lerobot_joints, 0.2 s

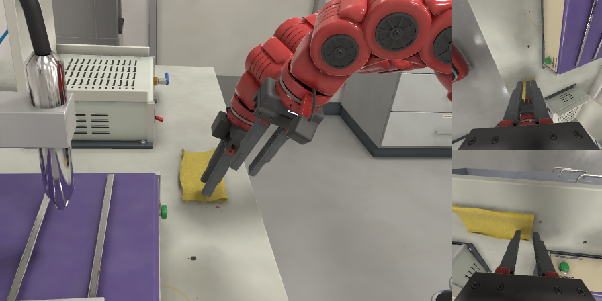R joints 10 17 -22 11 -38 -29 20, 722 -12 35, 37 -7 -93, 4 100 -6, 26. L joints -22 15 29 20 65 -35 -78, 685 108 148, 32 -30 -90, 94 -5 35, 17. Torso joints 743. Camera 816 655 483, -15 -86 -49, -99 13 8
{"right_j1.pos": 10.5, "right_j2.pos": 17.2, "right_j3.pos": -22.4, "right_j4.pos": 11.5, "right_j5.pos": -37.8, "right_j6.pos": -28.5, "right_j7.pos": 20.3, "right_grip.pos": 33, "left_j1.pos": -22.3, "left_j2.pos": 14.9, "left_j3.pos": 28.9, "left_j4.pos": 20.2, "left_j5.pos": 64.7, "left_j6.pos": -35.4, "left_j7.pos": -77.6, "left_grip.pos": 21, "t1.pos": 742.7}

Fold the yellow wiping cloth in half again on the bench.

{"right_j1.pos": 10.4, "right_j2.pos": 16.8, "right_j3.pos": -22.1, "right_j4.pos": 11.5, "right_j5.pos": -37.8, "right_j6.pos": -28.0, "right_j7.pos": 20.4, "right_grip.pos": 33, "left_j1.pos": -22.3, "left_j2.pos": 14.9, "left_j3.pos": 28.9, "left_j4.pos": 20.2, "left_j5.pos": 64.7, "left_j6.pos": -35.4, "left_j7.pos": -77.6, "left_grip.pos": 21, "t1.pos": 742.7}
